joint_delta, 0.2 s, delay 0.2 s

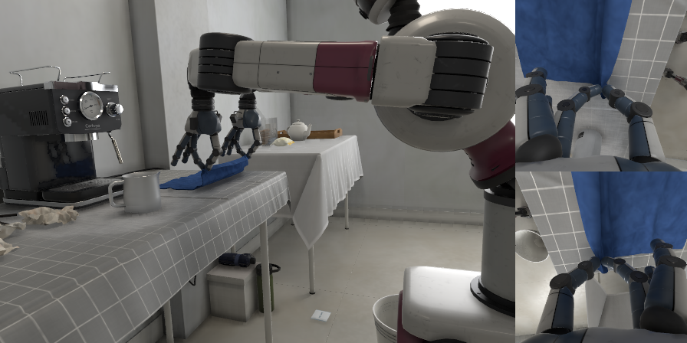R joints 137 43 86 81 -84 -89 39, 758 -277 821, 8 3 -100, 100 -2 8, 0, tips 0 -10 144, 23 78 145, 0 8 145, -23 78 145. L joints 136 5 87 62 96 86 -125, 767 -23 822, 10 -7 -99, -99 3 -10, 0, tips 0 11 145, 23 -83 143, 0 -6 147, -23 -86 142. Torso joints 14. Camera 245 823 948, 39 -91 -16, -92 -39 -5

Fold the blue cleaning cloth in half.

R484438530347485541406500t500524486i500500500m500465476r500500500 L487498521417469404415500t500475485i500502501m500538473r500505502
